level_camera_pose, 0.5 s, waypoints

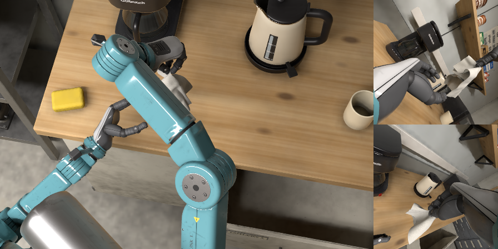R -65 1101 598, 7 100 4, 82 -8 57, 0, tips 15 40 125, 23 49 125, 6 49 126. L -141 1273 558, 95 -31 2, 3 1 -100, 40, tips 15 -19 124, 24 -75 126, 6 -74 126. Camera 2344, -2 92 38, 100 2 0
R484775399507600504582492557000t500500500i500500500m500500500 L465818389595469502503501400040t500500500i500500500m500500500

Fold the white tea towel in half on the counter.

R484775399507600505582491557000t503523490i497490496m499489494 L470820389586450508509500400040i500501500m500500499
